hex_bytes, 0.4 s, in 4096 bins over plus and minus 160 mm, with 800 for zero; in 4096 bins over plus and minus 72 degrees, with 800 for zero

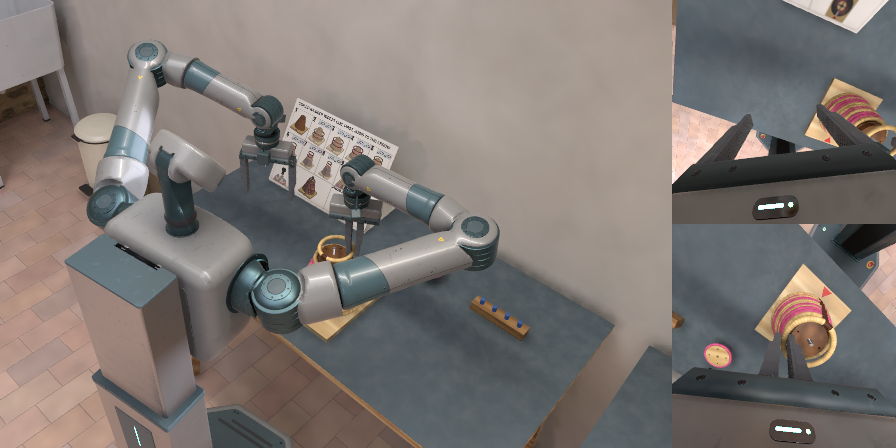R 93 1207 1245, 1 100 0, -98 1 21, 12. L -144 1161 1425, 0 100 0, 98 0 -21, 120. Base. Camera 1410, 3 67 74, 100 -4 0

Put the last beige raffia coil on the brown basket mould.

7FA7FC842800800800FFF7FB8057FE80080080010F800800800
